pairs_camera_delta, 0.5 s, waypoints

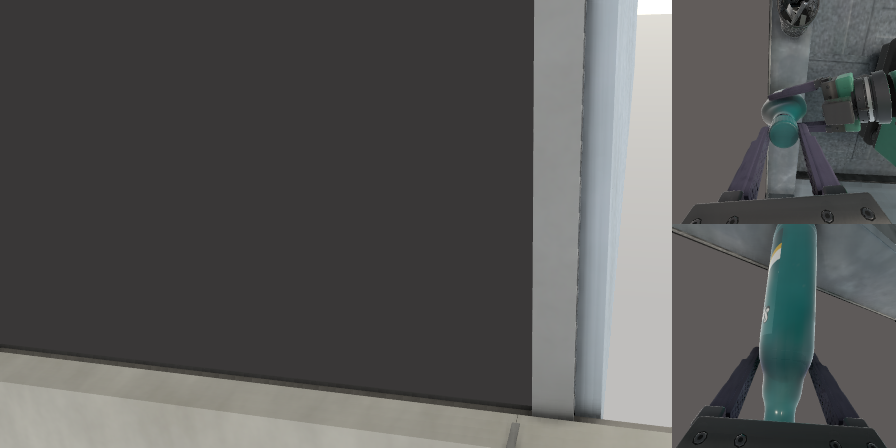R -4 173 1861, 10 79 -60, 99 -10 3, 61. L -12 76 1827, 8 92 39, 17 -40 90, 38. Camera 1185, -8 -92 -39

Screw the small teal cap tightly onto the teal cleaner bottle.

R: position x=+0 y=+1 z=+0 rotation rx=+0.1 ry=+0.0 rz=+0.0 grip=-10 | L: position x=+1 y=+10 z=+4 grip=-10
